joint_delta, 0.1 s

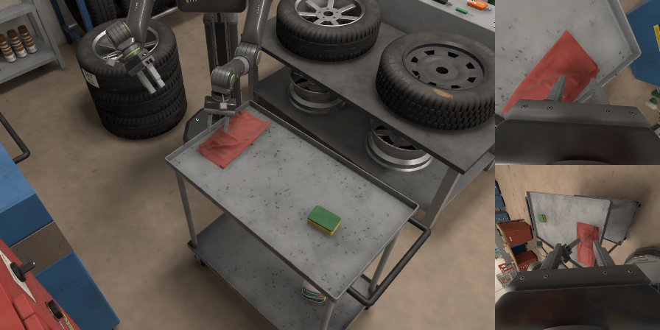R joints 43 16 100 49 -103 62, 623 -136 1070, 39 55 -74, -35 -66 -67, 60. L joints 43 -8 72 3 -100 20, 639 65 894, 20 -15 -97, 7 -98 16, 47. Torso joints 746. Camera 1772 280 2001, -65 -6 -76, -6 100 -3

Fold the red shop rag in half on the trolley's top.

R500500500499500500500 L460513589523483412506
